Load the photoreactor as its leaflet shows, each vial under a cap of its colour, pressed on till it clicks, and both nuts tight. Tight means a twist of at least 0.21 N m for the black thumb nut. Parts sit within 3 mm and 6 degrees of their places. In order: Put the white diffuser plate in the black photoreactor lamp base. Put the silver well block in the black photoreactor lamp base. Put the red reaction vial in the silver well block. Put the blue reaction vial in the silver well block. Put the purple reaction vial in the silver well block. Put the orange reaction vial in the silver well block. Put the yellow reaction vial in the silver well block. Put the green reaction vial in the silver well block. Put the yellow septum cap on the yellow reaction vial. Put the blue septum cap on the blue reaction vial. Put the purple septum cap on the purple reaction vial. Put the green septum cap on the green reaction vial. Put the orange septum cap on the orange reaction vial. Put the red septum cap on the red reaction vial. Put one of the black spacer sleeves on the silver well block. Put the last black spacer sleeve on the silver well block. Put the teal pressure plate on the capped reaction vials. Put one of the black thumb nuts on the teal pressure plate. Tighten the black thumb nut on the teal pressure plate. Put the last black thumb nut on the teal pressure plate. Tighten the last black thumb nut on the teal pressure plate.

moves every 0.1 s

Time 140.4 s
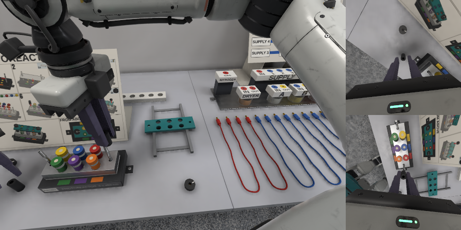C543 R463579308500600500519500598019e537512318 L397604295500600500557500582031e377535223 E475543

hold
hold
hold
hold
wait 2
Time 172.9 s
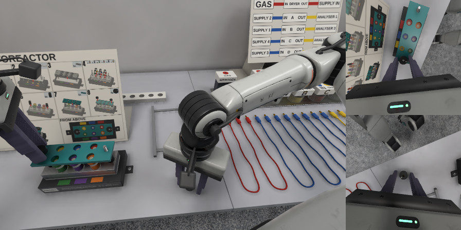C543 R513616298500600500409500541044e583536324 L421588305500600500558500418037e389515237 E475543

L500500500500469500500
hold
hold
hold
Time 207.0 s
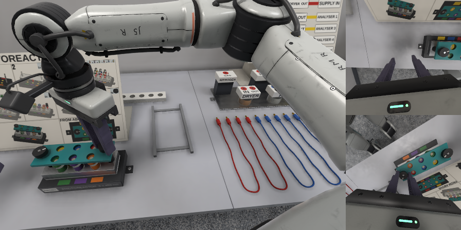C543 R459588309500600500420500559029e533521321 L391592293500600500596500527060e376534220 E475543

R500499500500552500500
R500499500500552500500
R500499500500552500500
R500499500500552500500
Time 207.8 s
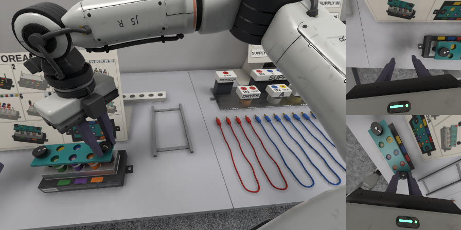C543 R459588309500600500559500580029e534514318 L391592293500600500596500527060e376534220 E475543

R500499500500553499500
R500499500500552499500
R500499501500552500500
R500499501500552500500
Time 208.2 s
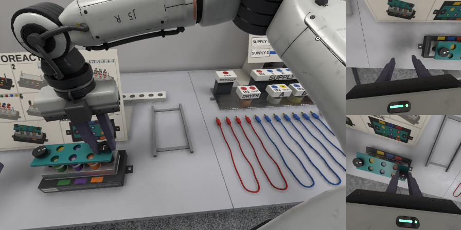C543 R459588309500600500599500514029e533510316 L391592293500600500596500527060e376534220 E475543

R500499501500552499500e497485491
R500499501500552499500
R500499500501552499500
R500499501501552499500
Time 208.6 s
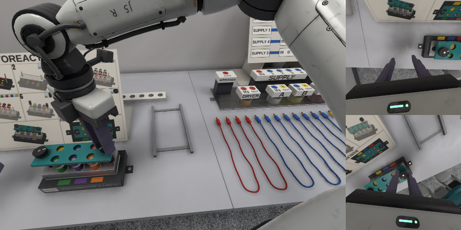C543 R459588309500600500580500440029e532504312 L391592293500600500596500527060e376534220 E475543

R500499501500549499500
R500499501500531500500
hold
hold
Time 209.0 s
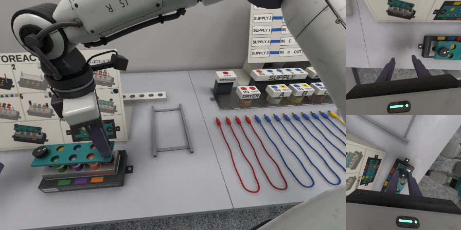C543 R459588309500600500544500410029e532501310 L391592293500600500596500527060e376534220 E475543

R500499501500500500500
R500499501500500500514
R500499501500498500508
R500499501500495500500
R500499501500491500500
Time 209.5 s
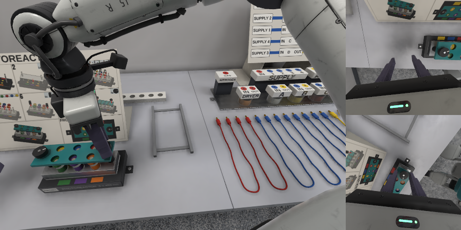C543 R459588309500600500548500412037e532501310 L391592293500600500596500527060e376534220 E475543

R500501499500485500500
R500501499500470500500
R500500500500455500500
R501500500500449500500
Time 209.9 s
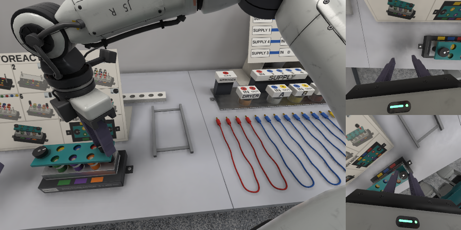C543 R459588309500600500585500447037e532504312 L391592293500600500596500527060e376534220 E475543

R500501500500448500500
R500501500500448500500
R500500500500448500500
R500500500500448500500
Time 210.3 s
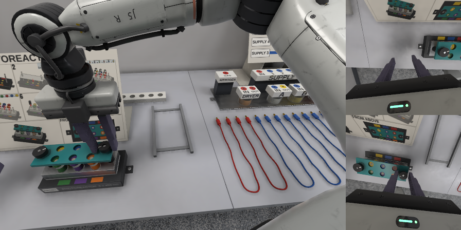C543 R459588309500600500597500523037e533510316 L391592293500600500596500527060e376534220 E475543

R500500500500448500500
R500500500500447500500
R500500500500447500500e501507503
R500500500500448500500
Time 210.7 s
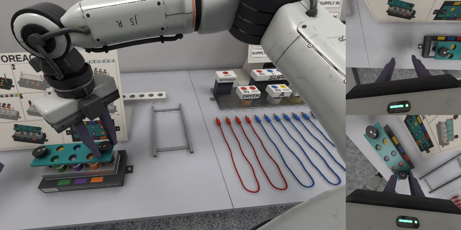C543 R459588309500600500552500586037e533514318 L391592293500600500596500527060e376534220 E475543

R500500500500448500500
R500500500500448500500
R500500500500448500500
R500501500500448500500
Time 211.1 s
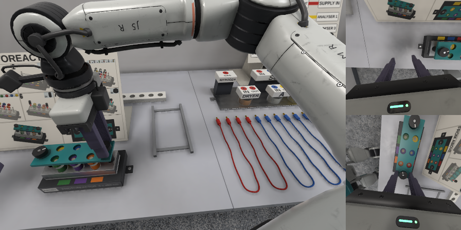C543 R459588309500600500476500597037e533518320 L391592293500600500596500527060e376534220 E475543

R500500500500448500500
R500500499499448500500
R500500500500448500500e500505502
R500500500500448500500
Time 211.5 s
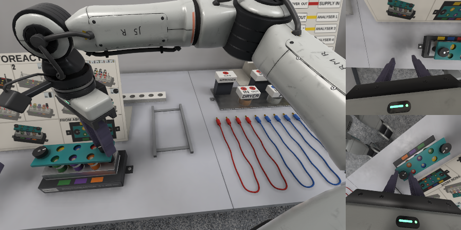C543 R459588309500600500414500551037e533522321 L391593293500600500596500527060e376534220 E475543

R500500500500448500500
R500501500500448500500
R500500500500447500500
R500500500500447500500
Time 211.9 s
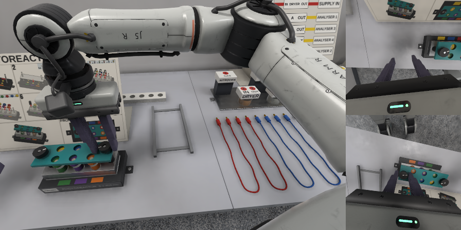C543 R459588309500600500403500475037e533525322 L391593293500600500596500527060e376534220 E475543

R500500500500448500500
R500500500500448500500
R500500500500448500500
R500500500500448500500e499502500
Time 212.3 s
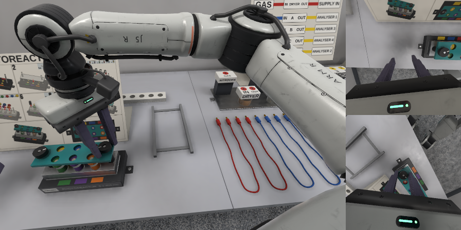C543 R459589309500600499450499414037e533528322 L391593293500600500596500527060e376534220 E475543

R500500500500451500500
R500500500501470500500
R500500500501490500500
hold
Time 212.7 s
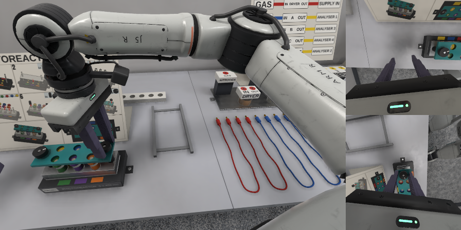C543 R459588309500600500484500401037e533529322 L391593293500600500596500527060e376534220 E475543

hold
R500500500500502500479
R500500500500504500500
R500500500500508500500
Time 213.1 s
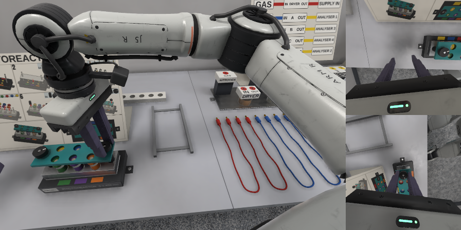C543 R459588309500600500480500402029e533528322 L391593293500600500596500527060e376534220 E475543

R500500500500515500500
R500500500500530500500
R500500500500544500500
R500500500500551500500
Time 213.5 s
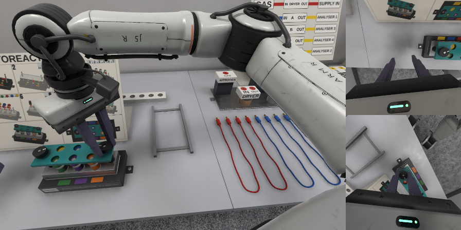C543 R459588309500600500435500424028e533528322 L391593293500600500596500527060e376534220 E475543

R500500500500552500500
R500500500500552500500e500491498
R500500500500552500500
R500500500500553500500
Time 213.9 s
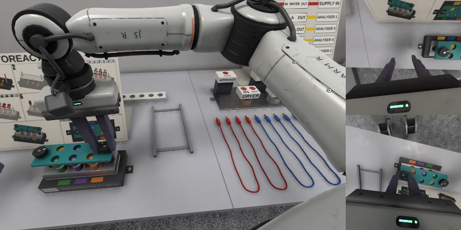C543 R459588309500600500400500493028e533524321 L391593293500600500596500527060e376534220 E475543

R500500500500553500500
R500500500500552500500
R500500500500552500500
R500500500500552500500
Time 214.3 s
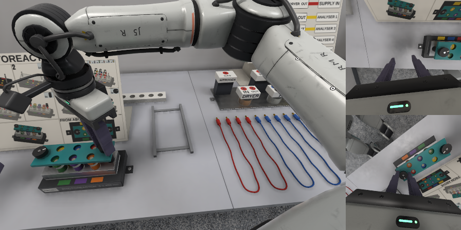C543 R459588309500600500425500566028e533522321 L391592293500600500596500527060e376534220 E475543

R500500500500552500500e501490497
R500500500500552500500
R500500500500552500500
R500500500500552500500
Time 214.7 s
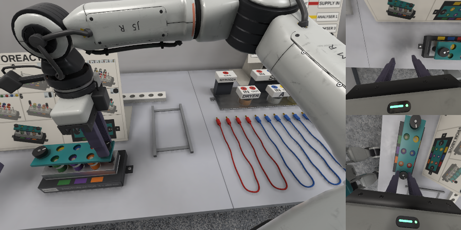C543 R459588309500600500494500600028e533518320 L391592293500600500596500527060e376534220 E475543

R500500500500552500500
R500499501500553500500
R500499501500553500500
R500499501500552500500e499487495
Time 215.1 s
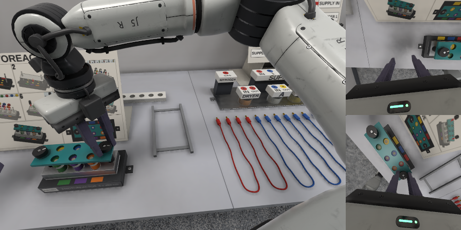C543 R459588309500600500567500574028e533515318 L391592293500600500596500527060e376534220 E475543

R500499501500552500500
R500499501500552500500
R500499501500552500500
R500499501500552500500
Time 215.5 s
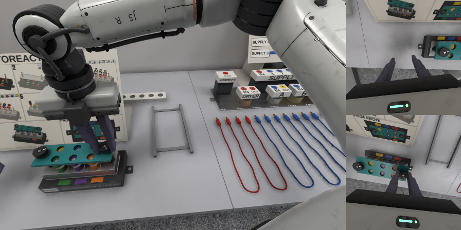C543 R459589309500600500600500505028e533510316 L391593293500600500596500527060e376534220 E475543

R500499501500553500500
R500499501501553499500
R500499501500552499500e496486490
R500499501500552500500
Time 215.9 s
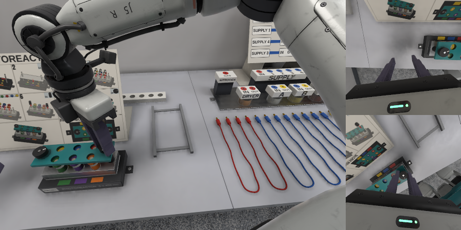C543 R459589309500600499574500433028e532505313 L391593293500600500596500527060e376534220 E475543

R500499501500549500500
R500499501500530499500
R500499501500510499500
hold
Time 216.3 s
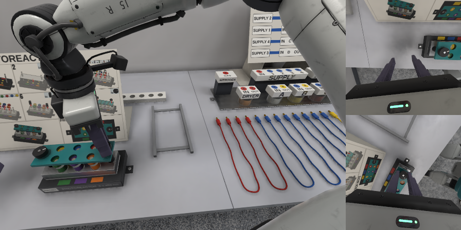C543 R459589309500600500545500410028e532502310 L391592293500600500596500527060e376534220 E475543

R500499501500500500500
hold
R500499501500500500514
R500499501500498500509
R500499501500495500500
R500500500500491500500
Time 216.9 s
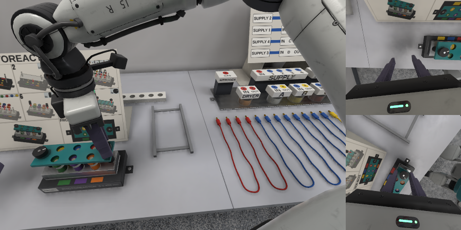C543 R459588309500600500549500413038e532502311 L391592293500600500596500527060e376534220 E475543

R500501499500485500500
R500501499500470500500
R500501500500455500500
R500500500500449500500
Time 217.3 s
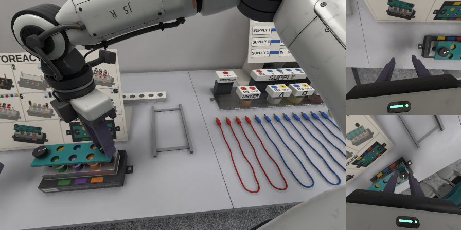C543 R459589309500600500585500448037e532505313 L391592293500600500596500527060e376534220 E475543

R500500500500448500500
R500500500500448500500
R500500500500448500500
R500500500500448500500
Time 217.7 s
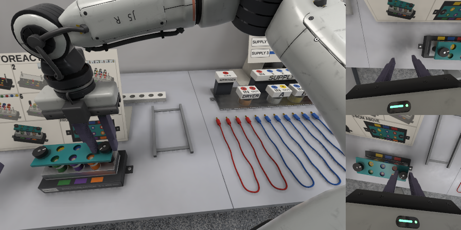C543 R459589309500600500597500524037e533510316 L391592293500600500596500527060e376534220 E475543

R500500500500448500500
R500500500500448500500
R500501500500448500500e501507503
R500501500500448500500
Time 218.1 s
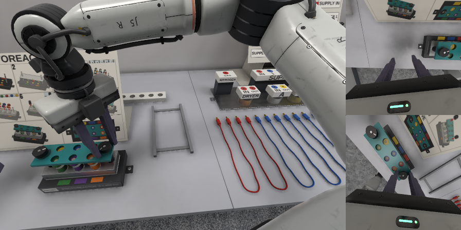C543 R459589309500600500551500586037e533514318 L391592293500600500596500527060e376534220 E475543

R500500500500448500500
R500500500500448500500
R500500500500448500500
R500500500500447500500
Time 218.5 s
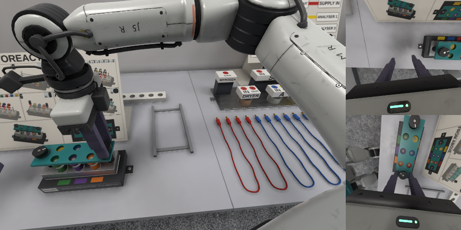C543 R459588309500600500475500597037e533519320 L391592293500600500596500527060e376534220 E475543

R500500500499447500500
R500500500500448500500
R500500500500448500500
R500500499500448500500e499504501
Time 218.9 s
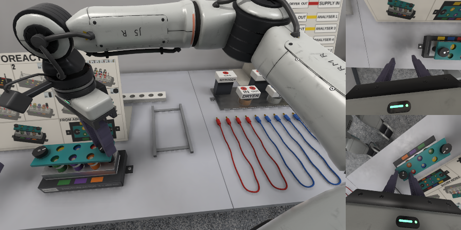C543 R459588309500600500414500550037e533523321 L391592293500600500596500527060e376534220 E475543

R500500500500448500500
R500500500500448500500
R500501500500448500500
R500500500500448500500
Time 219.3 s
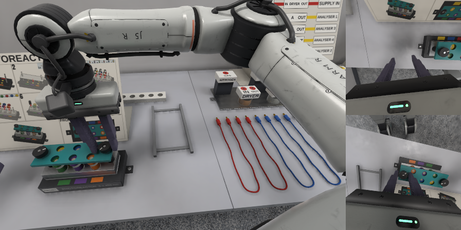C543 R459589309500600500403500474037e533525322 L391592293500600500596500527060e376534220 E475543

R500500500500448499500
R500500500500448500500
R500500500500448500500
R500500500500448500500
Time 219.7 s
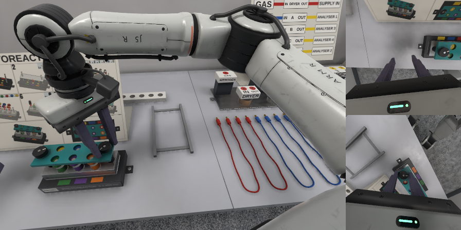C543 R459589309500600499450500413037e533528322 L391592293500600500596500527060e376534220 E475543

R500500500500451500500e499501500
R500500500500469500500
hold
hold
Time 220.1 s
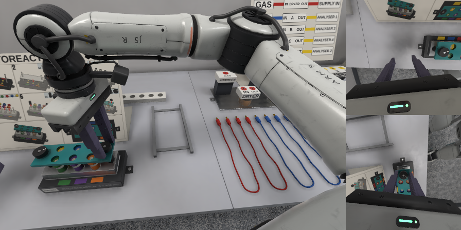C543 R459589309500600499485499401037e533529322 L391593293500600500596500527060e376534220 E475543

hold
R500500500501502500479
R500500500501504500500
R500500500500509500500
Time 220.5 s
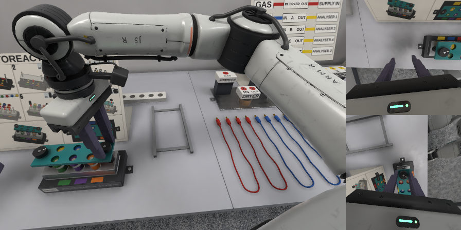C543 R459589309500600500480500402034e533529322 L391593293500600500596500527060e376534220 E475543

R500500500500515500500
R500500500500530500500
R500500500500544500500
R500500500500551500500
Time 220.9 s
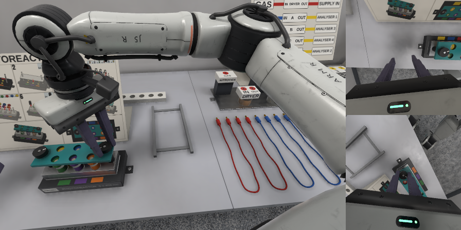C543 R459589309500600500435500424028e533528322 L391593293500600500596500527060e376534220 E475543

R500500500500552500500
R500500500500552500500
R500500500500552500500e500491498
R500500500500553500500
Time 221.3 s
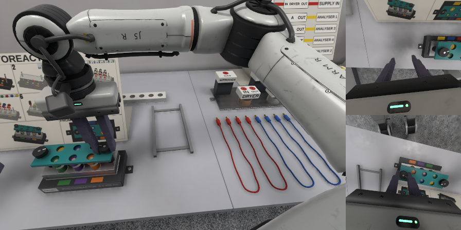C543 R459589309500600500400500493028e533525321 L391593293500600500596500527060e376534220 E475543

R500500500500553500500
R500500500500552500500
R500500500500552500500
R500500500500552500500
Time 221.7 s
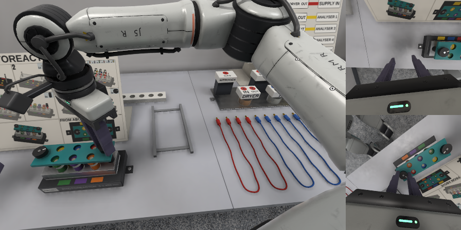C543 R459589309500600500425500566028e533522321 L391592293500600500596500527060e376534220 E475543

R500500500500552500500
R500500500500553500500e500490497
R500500500500553500500
R500500500500552500500
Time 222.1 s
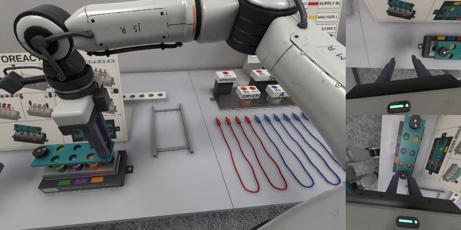C543 R459589309500600500494500600028e534519320 L391592293500600500596500527060e376534220 E475543

R500500500500552500500
R500499501500552500500
R500499501500552500500
R500499501500553500500e497487494
